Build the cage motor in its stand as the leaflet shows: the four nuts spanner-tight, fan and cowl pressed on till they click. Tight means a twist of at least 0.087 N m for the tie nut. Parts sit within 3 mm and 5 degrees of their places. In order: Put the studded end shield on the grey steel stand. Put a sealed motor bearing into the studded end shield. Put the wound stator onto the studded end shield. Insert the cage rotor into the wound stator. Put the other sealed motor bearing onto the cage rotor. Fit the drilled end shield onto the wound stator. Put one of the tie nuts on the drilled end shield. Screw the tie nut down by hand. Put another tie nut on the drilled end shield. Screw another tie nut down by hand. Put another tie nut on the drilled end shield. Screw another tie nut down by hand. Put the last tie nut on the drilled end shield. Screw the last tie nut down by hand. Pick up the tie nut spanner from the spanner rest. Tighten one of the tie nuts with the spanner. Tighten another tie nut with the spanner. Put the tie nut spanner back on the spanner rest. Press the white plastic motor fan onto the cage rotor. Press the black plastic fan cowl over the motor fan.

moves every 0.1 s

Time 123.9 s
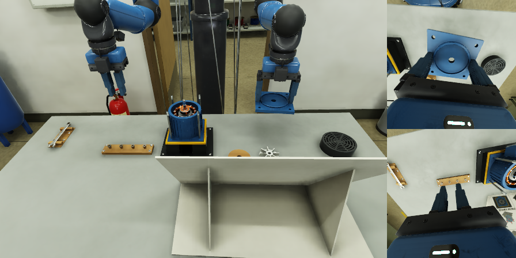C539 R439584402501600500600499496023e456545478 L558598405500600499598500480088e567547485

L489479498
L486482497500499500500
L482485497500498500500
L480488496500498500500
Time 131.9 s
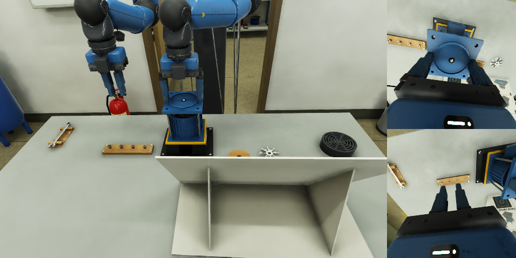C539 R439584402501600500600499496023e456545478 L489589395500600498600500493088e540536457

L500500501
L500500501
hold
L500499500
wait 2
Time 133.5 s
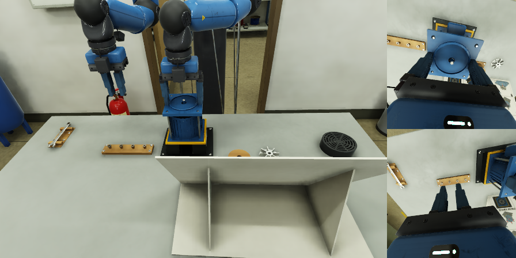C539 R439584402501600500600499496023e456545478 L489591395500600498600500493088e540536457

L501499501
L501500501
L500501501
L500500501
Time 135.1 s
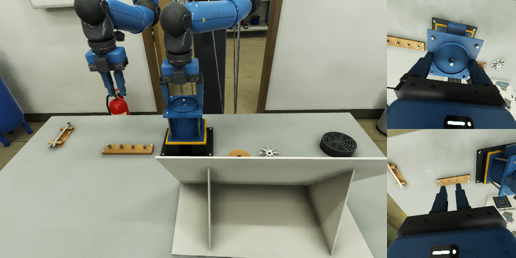C539 R439584402501600500600499496023e456545478 L489593395500600498600500493088e540537457

hold
L500501501
L500501501
L500501501
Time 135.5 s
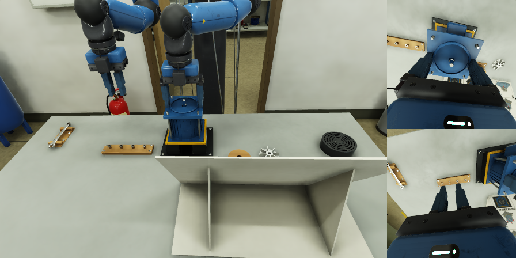C539 R439584402501600500600499496023e456545478 L489594395500600498600500493088e540537457

L501501500
hold
hold
hold
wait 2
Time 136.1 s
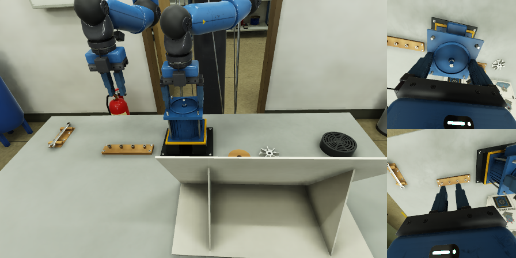C539 R439584402501600500600499496023e456545478 L489594395500600499600500493088e540537457

hold
L500500500
hold
L500501501
L500502501
hold
L500503501
hold
L500504502
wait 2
L500502502500500500514
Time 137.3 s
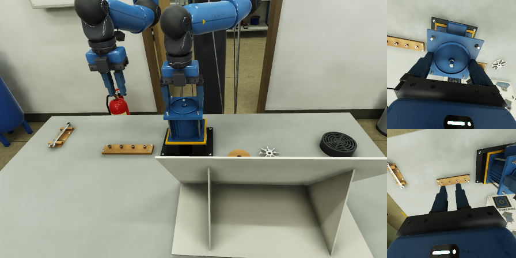C539 R439584402501600500600499496023e456545478 L489594395500600498600500493088e540536457

L499499502
hold
hold
hold
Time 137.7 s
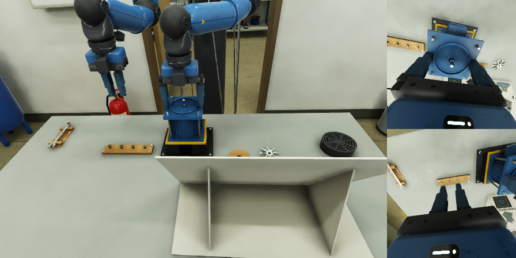C539 R439584402501600500600499496023e456545478 L489594396500600498600500493094e540537457

hold
hold
hold
hold
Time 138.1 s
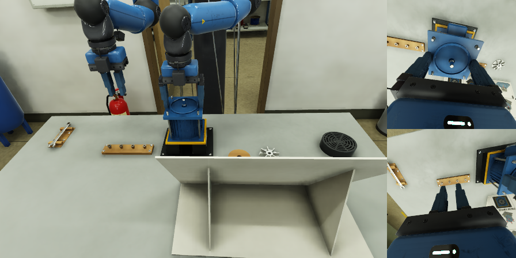C539 R439584402501600500600499496023e456545478 L489594396500600498600500493094e540537457

L500497499
L500493499
L501487500
L502483501
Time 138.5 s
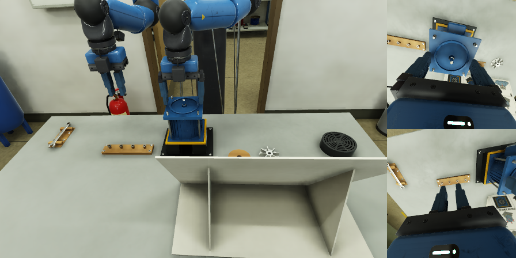C539 R439584402501600500600499496023e456545478 L489590395500600498600500493094e540536457

L504478500500501500500
L508476499
L516483498500502500500
L525492499500503500500
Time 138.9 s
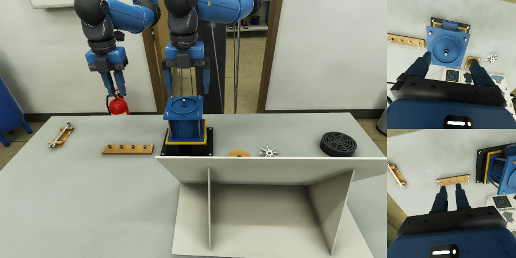C539 R439584402501600500600499496023e456545478 L494582395499600498600500491094e542537457

L531497499501504500500
L535499499501504500500
L535499499500504500500
L535500500500504499500
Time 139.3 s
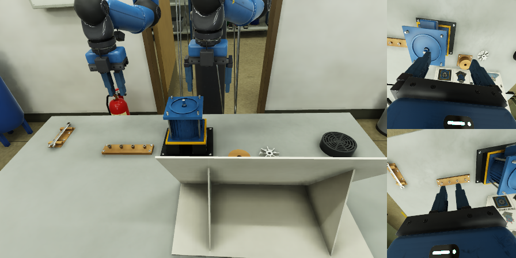C539 R439584402501600500600499496023e456545478 L509581395499600499599501485094e549540461

L534500501500504499500
L533499500500505500500
L534499499500505500500
L535500500501504499500
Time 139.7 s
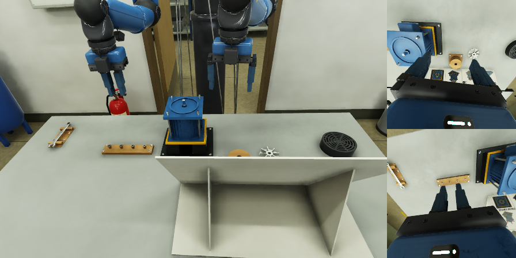C539 R439584402501600500600499496023e456545478 L525581395499600499597501477094e556543465

L534503500501504499500
L532507501500505499500
L531511501500505499500
L530514500500505500500
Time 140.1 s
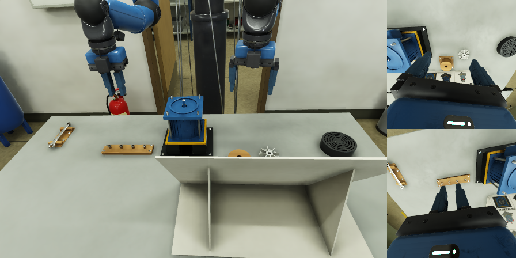C539 R439584402501600500600499496023e456545478 L539585395499600500596501470094e561544469

L528515500500506500500
L525516501499506500500
L521513500499504499500
L517509500500503499500
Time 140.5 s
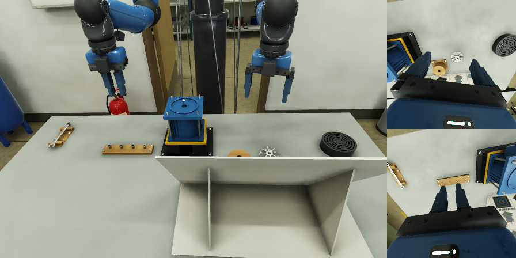C539 R439584402501600500600499496023e456545478 L549590395499600499593500464094e564545472

L511506500500502500500
L507504500500501500500
hold
hold
hold
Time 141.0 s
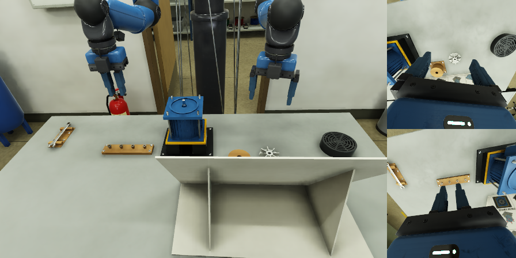C539 R439584402501600500600499496023e456545478 L552592395499600499592500462094e565545473

R501502499
R502505498
R504510495
R507515493
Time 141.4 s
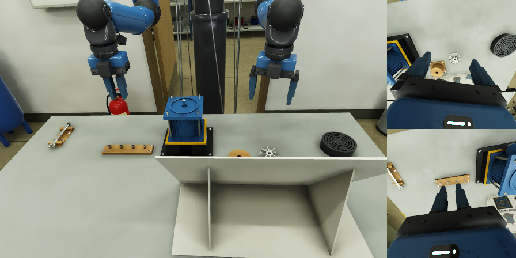C539 R441587400501600500600499496023e456545477 L552592395499600499592500462094e565545473

R510520493
R511524492
R511526490
R511528489
